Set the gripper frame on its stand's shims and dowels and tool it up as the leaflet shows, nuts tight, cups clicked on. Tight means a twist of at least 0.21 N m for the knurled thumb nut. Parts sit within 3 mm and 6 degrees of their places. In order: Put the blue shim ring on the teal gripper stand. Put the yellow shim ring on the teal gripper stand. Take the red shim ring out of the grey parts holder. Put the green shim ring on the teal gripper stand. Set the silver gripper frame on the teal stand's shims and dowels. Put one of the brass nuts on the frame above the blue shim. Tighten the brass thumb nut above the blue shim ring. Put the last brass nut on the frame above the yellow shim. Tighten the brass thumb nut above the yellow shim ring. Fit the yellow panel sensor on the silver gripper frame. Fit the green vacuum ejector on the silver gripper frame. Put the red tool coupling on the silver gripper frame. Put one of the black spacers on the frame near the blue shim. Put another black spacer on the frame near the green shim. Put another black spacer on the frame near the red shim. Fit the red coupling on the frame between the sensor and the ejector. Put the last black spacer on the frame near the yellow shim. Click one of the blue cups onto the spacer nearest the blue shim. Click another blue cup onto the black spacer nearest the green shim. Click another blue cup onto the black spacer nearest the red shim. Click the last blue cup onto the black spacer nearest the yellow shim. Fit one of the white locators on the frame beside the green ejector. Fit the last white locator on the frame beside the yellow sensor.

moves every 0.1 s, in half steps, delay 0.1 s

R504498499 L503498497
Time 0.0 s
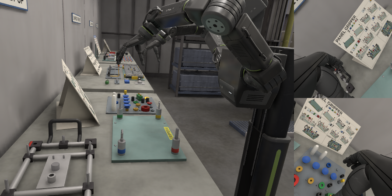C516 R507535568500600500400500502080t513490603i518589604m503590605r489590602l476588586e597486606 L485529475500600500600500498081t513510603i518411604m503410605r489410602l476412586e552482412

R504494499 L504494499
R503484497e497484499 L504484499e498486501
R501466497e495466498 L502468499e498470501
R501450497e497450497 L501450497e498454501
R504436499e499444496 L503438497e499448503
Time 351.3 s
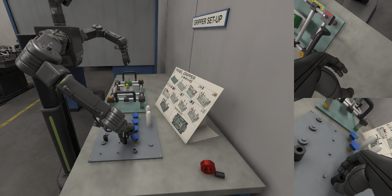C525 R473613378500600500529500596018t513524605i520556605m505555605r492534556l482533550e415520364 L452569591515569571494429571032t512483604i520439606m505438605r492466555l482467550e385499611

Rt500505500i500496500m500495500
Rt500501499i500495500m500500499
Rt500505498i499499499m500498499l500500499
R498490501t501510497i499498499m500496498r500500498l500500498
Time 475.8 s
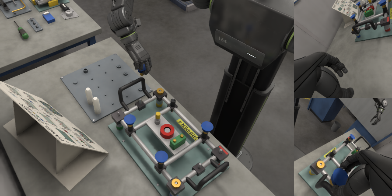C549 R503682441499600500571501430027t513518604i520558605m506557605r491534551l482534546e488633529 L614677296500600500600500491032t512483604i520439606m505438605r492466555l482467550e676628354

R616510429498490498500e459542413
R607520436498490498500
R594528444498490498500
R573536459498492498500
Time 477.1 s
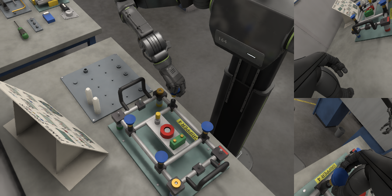C549 R528692425500600500578500437029t513516604i521558605m506558606r491534551l482534546e481646507 L615677296500600500600500491032t512483604i520439606m505438605r492466555l482467550e676628354

R500514500
R502512500498498502500
R502510502498484502500
R501508504498470502500
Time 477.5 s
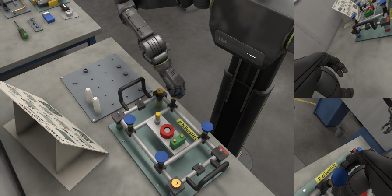C549 R528695425500600499578500437029t513516604i521558605m506558606r491534551l482534546e481647507 L615677296500600500600500491032t512483604i520439606m505438605r492466555l482467550e676628354

R499506504500458500500
R500506502500454500500
R500506502500454500500
R502506502500456500500
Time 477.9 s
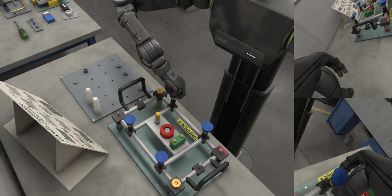C549 R528696425500600499591500458029t513516604i521558605m506558606r491534551l482534546e480648503 L615677296500600500600500491032t512483604i520439606m505438605r492466555l482467550e676628354

R501504504500470500500
hold
hold
hold
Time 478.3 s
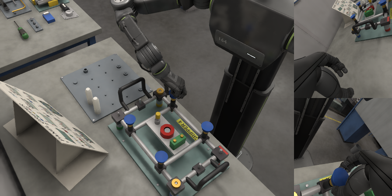C549 R528697425500600499596500474029t513516604i521559605m506558606r491534551l482534546e480649499 L615677296500600500600500491032t512483604i520439606m505438605r492466555l482467550e676628354

Rt502507499i498496499m500497498
hold
R500500502500492500500
R500504502500476500500
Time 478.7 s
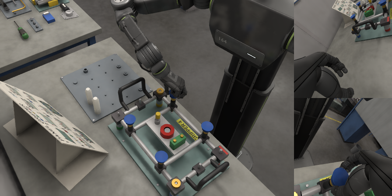C549 R528697425500600499597500474029t514516605i520559605m505558605r491534551l482534546e480649499 L615677296500600500600500491032t512483604i520439606m505438605r492466555l482467550e676628354

R500506502500472500500t500503500i500498500m500498500
R499502504500480500500t499500500i501500500m500500501e497496481
Rt500499500i500501500m500501500
R499496504t500498500i500502500m500502500
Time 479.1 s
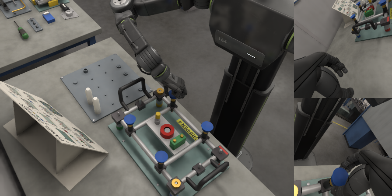C549 R528698425500600499599500487031t514515605i520560606m505559606r491534551l482534546e480650496 L615677296500600500600500491032t512483604i520439606m505438605r492466555l482467550e676628354

R499494504t500498500i499502500m500502500
Rt500497500i500503500m500503500
R500488502t500493500i500509500m500510500r500500502l500500501
R500478502t499494500r500499502l500499502
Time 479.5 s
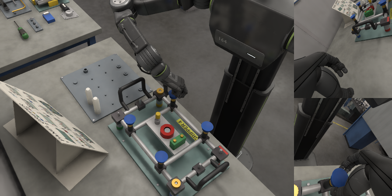C549 R528697425500600499599500487037t514513605i520562606m505562605r491534551l482534546e480649495 L615677296500600500600500491032t512483604i520439606m505438605r492466555l482467550e676628354

R493470503502500500500t499496500r500499504l500499503
R479470505t499499500r500499502e494472501
R467478507r500500502l501500502e493466509
R458488508t500501500e494468513
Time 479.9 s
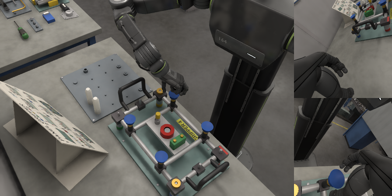C549 R526692425500600500599500487049t513508605i520570606m506570605r491533554l482533549e479647495 L615677296500600500600500491032t512483604i520439606m505438605r492466555l482467550e676628354

R462502508e496478512
R475512506r500500501e497484506
R489520504
R497522504
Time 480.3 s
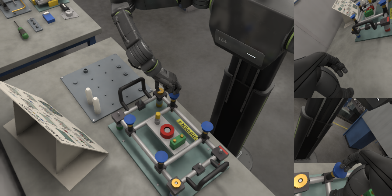C549 R520693426500600500599500487049t513508605i520570606m506570605r491533555l482533550e478642497 L615677296500600500600500491032t512483604i520439606m505438605r492466555l482467550e676628354

R500522502
R499524504
R498526502
Ri500502500m500502501
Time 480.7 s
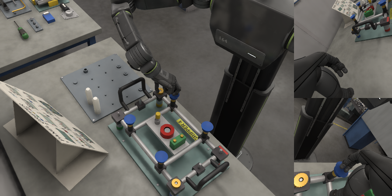C549 R520694426502600500599498487047t513508605i520569605m505569604r491533555l482533550e478642497 L615677296500600500600500491032t512483604i520439606m505438605r492466555l482467550e676628354

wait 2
Ri500503501m500503502
R499522504i500503502
R499512504
R499496504m499504503
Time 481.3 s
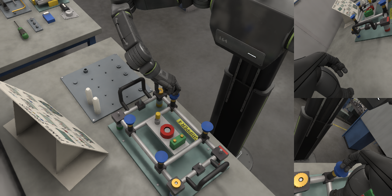C549 R520694426503600499599497487048t513509605i520569605m506569604r491533555l482533550e478643497 L615677296500600500600500491032t512483604i520439606m505438605r492466555l482467550e676628354

R506486503
R516482502
R528482500i500500499m500501500
R536488500i500499499m501498499
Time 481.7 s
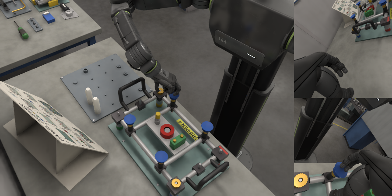C549 R521693426501600500599499487051t513509605i520572606m505572607r491533555l482533550e478642497 L614677296500600500600500491032t512483604i520439606m505438605r492466555l482467550e676628354

R535496499
R528502500i500499500m500498499
R518510501m500499499
R510516502
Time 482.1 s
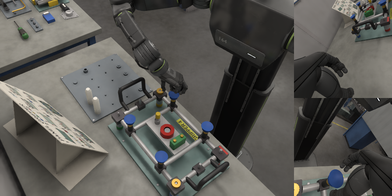C549 R526692425500600500599500487049t513509605i520571605m505571606r491533555l482533550e478642495 L615677296500600500600500491032t512483604i520439606m505438605r492466555l482467550e676628354

R504520503
R501524504
R499522504
R499520504
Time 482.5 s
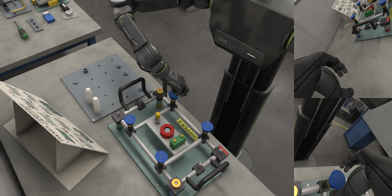C549 R528695425500600500599500487049t513509605i520570605m505570605r491533555l482533550e478644494 L615677296500600500600500491032t512483604i520439606m505438605r492466555l482467550e676628354

R500514502
hold
hold
hold
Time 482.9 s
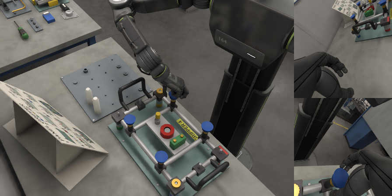C549 R528698425500600500599500487049t513509605i520570605m505570605r491533555l482533550e478645494 L615677296500600500600500491032t512483604i520439606m505438605r492466555l482467550e676628354

R499500504t500504500i500495500m500495500
hold
Rt500504500i500495500m500495500
Rt500504500i500495500m500495500
Rt500504500i500495500m500495500
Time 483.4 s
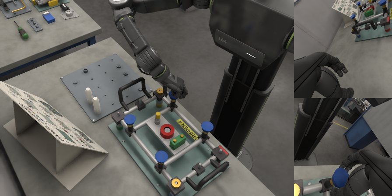C549 R528698425500600500599500487041t513512605i520565605m505565605r491533555l482533550e479645494 L615677296500600500600500491032t512483604i520439606m505438605r492466555l482467550e676628354

Rt500504500i500495500m500495500
Rt500504500i500495500m500500499
Rt499505500i500499500m500501500
Rt500501500i500499500m500499500
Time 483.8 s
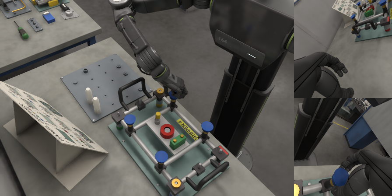C549 R528698425500600500599500487033t513516605i520561606m505563605r491533555l482533550e478645494 L615677296500600500600500491032t512483604i520439606m505438605r492466555l482467550e676628354

Rt500505499i500497499m500495499r500501499l500500499
R502496502i500495499m500495499r500500498l500500498
R502492502t500505499i499494499r500500497
Rl500500498
R499492504i499496499r500500498l500500498
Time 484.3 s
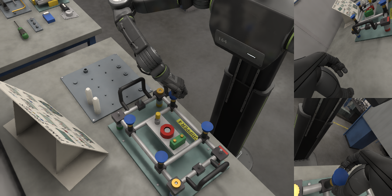C549 R528698425500600500599500487031t513517605i520560606m505562605r492534553l482533548e478645494 L615677296500600500600500491032t512483604i520439606m505438605r492466555l482467550e676628354

Rr500501498
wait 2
Rt500503500i500498500m500498500
Rt500501500i500499500m500499500r500499501
Rt500499500i500501500m500501500
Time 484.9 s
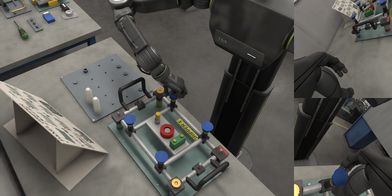C549 R528697425500600500599500487032t513517605i520561606m505562606r492534551l482533546e478645494 L615677296500600500600500491032t512483604i520439606m505438605r492466555l482467550e676628354

Rt500498500i500501500m500502500
Rt500498500i500502500
R500498502t500497500i500503500m500503500
Rt500493499i499509499m500507499r500500501l500500501
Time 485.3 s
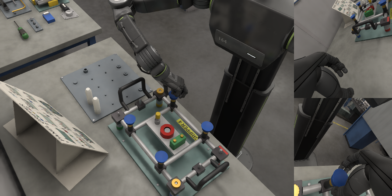C549 R528697426500600500599500487036t513515605i520563606m505564606r492533552l482533546e478645494 L615677296500600500600500491032t512483604i520439606m505438605r492466555l482467550e676628354

Ri500507499r500500502l500499502
Rl501499502
Rt500498500i500501500m500501500r500500502l501499502
R501494504
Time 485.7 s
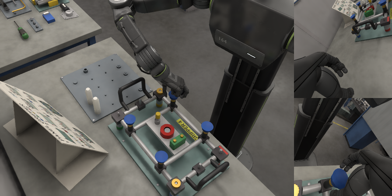C549 R528697425500600500599500487050t513508604i520571605m505571605r492533554l482532548e478645494 L615677296500600500600500491032t512483604i520439606m505438605r492466555l482467550e676628354

R501486504r500500501l500500501
R499472504500502500500r500501501e496482501
R497456504500504500500
R483446503500506500500l500501501
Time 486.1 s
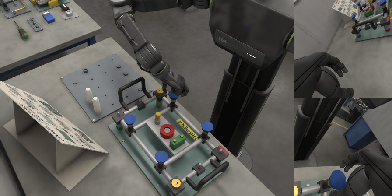C549 R528694426500600500599500487051t513507604i520571605m505571605r492534555l482532549e478644495 L615677296500600500600500491032t512483604i520439606m505438605r492466555l482467550e676628354

R463442506500512500500
R434448510500516500500t500506500i500495500m500495500
R409458512500522500500
R388470515500524500500i500495500m500495500
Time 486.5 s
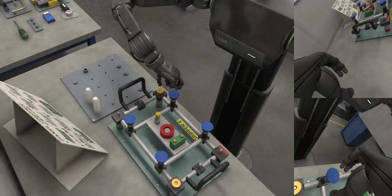C549 R520684426500600500598500479046t513510604i520568605m505569606r492534555l482533550e478639499 L615677296500600500600500491032t512483604i520439606m505438605r492466555l482467550e676628354

R378482515500526500500t500501500i500499500m500499500
R372492515500526500500t501510499i500495500m500495499r500500499l500500499e507484535
R372502517500526500500t500501500i500498500m500498500r500499500l501500500e504476525
R370512516500526500500t500507499i500496500m500495499e502478514
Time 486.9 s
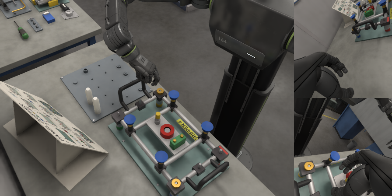C549 R499681428501600500593499464035t513516604i520564605m505564605r492534555l482533550e479636507 L615677296500600500600500491032t512483604i520439606m505438605r492466555l482467550e676628354

R372518517500526502500t499497500i500501500m500501500r500500501e501490506
R374526517502526502500i500501500m500501500
R376534515502526502500
R380544514502526502500e495504479
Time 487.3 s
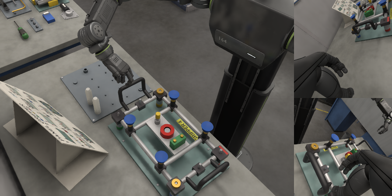C549 R474685431501600500586499449036t512515604i520564605m505564605r492534556l483533550e479634508 L615677296500600500600500491032t512483604i520439606m505438605r492466555l482467550e676628354

R385554512500526502500e493506469
R397562512499524504500
R415570511499522504500
R440570509501518504500
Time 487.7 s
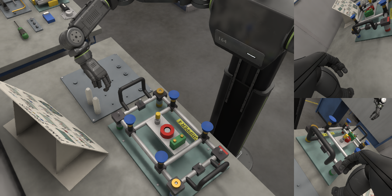C549 R456695432501600500577499437036t512515604i520564605m505564605r492534556l483533550e478636503 L614677296500600500600500491032t512483604i520439606m505438605r492466555l482467550e676628354

R465564507502516502500
R483552503500512502500
R493536503
R498520502
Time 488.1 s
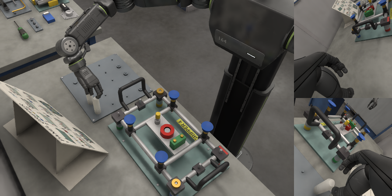C549 R451704433501600500572499431036t512515604i520564605m505564605r492534556l483533550e478640500 L614677296500600500600500491032t512483604i520439606m505438605r492466555l482467550e677628354

hold
hold
hold
R502510502
R501518504
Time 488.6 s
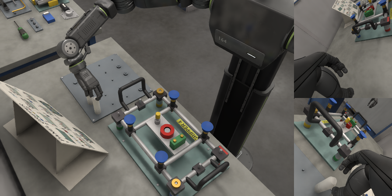C549 R450706433500600500572500431036t512515604i520564605m505564605r492534556l483533550e478641500 L614677296500600500600500491032t512483604i520439606m505438605r492466555l482467550e676628354

R501528504
R502532502
R502534502
R502536502
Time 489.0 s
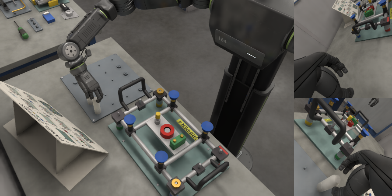C549 R450711433500600500572499431036t512515604i520564605m505564605r492534556l483533550e479644498 L614677296500600500600500491032t512483604i520439606m505438605r492466555l482467550e676628354

R502532502
R502528502t500502500i500497500m500497500
R502520502t500505500i500495500m500495500
hold
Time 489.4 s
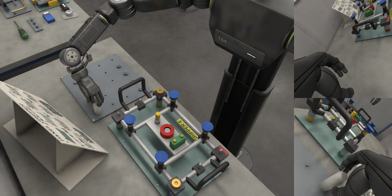C549 R451717433500600500572499431034t512516604i520562605m505562605r492534556l483533550e479646497 L614677296500600500600500491032t512483604i520439606m505438605r492466555l482467550e677628354

Ri500495500m500495500
Rt500503500i500495500m500495500
Ri500495500m500495500
Rt500503500i500495500m500495500
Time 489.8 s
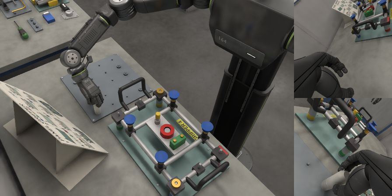C549 R451718433500600500572500431023t512520604i520556605m505556605r492534556l483533550e479647497 L614677296500600500600500491032t512483604i520439606m505438605r492466555l482467550e677628354

Rt500499500i500495500m500499500
R500498502t500503499i500499499m500499499r500500499
R500490502t501509498i499498498m500497498r500500498l500500498
R502476502500502500500t501513497i499497498m500495498r500500497
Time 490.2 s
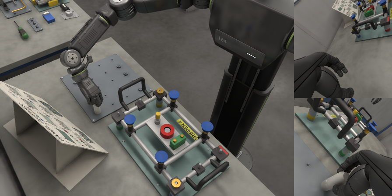C549 R451717433500600500572500431022t512519604i520554605m505554605r492534555l483533550e479646497 L615677296500600500600500491032t512483604i520439606m505438605r492466555l482467550e676628354

R504454501t501509498i499497499m500496499l500500498e496472514
R509432495500504500500i500496500r500500498l500500498
R520410487500504500500r500500498
R534396477500506500500r500500498l500500498
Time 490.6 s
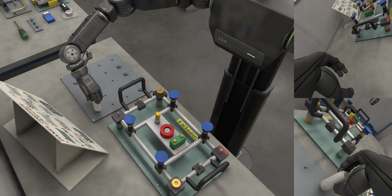C549 R451709433500600500571500429020t513522604i520555605m506555605r492534553l482533548e478641501 L614677296500600500600500491032t512483604i520439606m505438605r492466555l482467550e677628354

R550390463500506500500t501509498i499494498m499494498r500500498
R564394451500506500500t501510498r500500498l500500498
R578404439500506498500t501512497i499493498m500493497r500500498e496462499
R589418433500508498500r500500498l500501498
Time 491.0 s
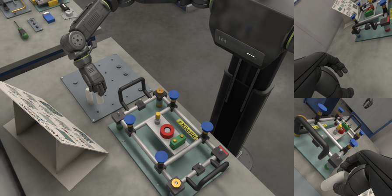C549 R458693427499600500568501427020t513521604i520554605m505554605r492534551l482533546e478636504 L614677296500600500600500491032t512483604i520439606m505438605r492466555l482467550e676628354

R597430426500508498500t501513497r500501498
R601442423498508498500
R606452419498506498500
R608460420498506498500e491480440
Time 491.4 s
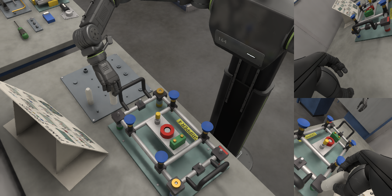C549 R476679412499600500565501424019t513521604i520554605m506554605r492534548l482534544e477630499 L615677296500600500600500491032t512483604i520439606m505438605r492466555l482467550e676628354

R608468418498506498500m499494498r499501499l500501499e494478432
R608474416498508500500
R610482416498508500500
R612488416498508500500
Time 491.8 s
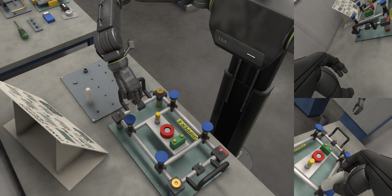C549 R495674398500600501561501421019t513522604i520554605m505554605r491535547l482535543e476626486 L615677296500600500600500491032t512483604i520439606m505438605r492466555l482467550e676628354

R612494416498506500500e509486402
R611498414498506500500e517482393 Le498498498
R611504414498508500500e526486387
R610510416498508500500e534490386
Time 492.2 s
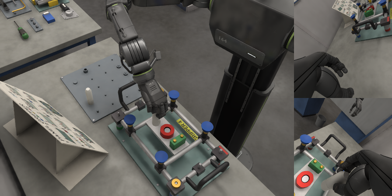C549 R514673382500600501558501419019t513522604i520554605m505554605r491535547l482535543e479624469 L615677296500600500600500491032t512483604i520439606m505438605r492466555l482467550e677628354

R610516416498508500500e542496385
R608524418498508500500e550496388
R601532425498506500500
R587538433498506500500
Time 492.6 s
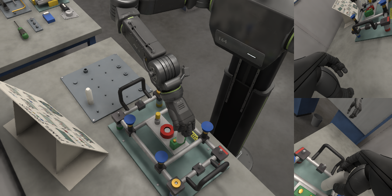C549 R533676367500600501554501416019t513522604i520554605m505554605r491535547l482535543e487623449 L615677296500600500600500491032t512483604i520439606m505438605r492466555l482467550e677628354

R567542450
R548544465498504500500
R525538484
R511528494
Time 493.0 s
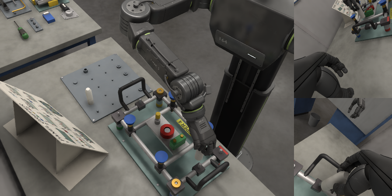C549 R544682359500600501552501415019t513522604i520554605m505554605r491535547l482535543e492625441 L615677296500600500600500491032t512483604i520439606m505438605r492466555l482467550e677628354

hold
hold
R500500502498502500500
hold
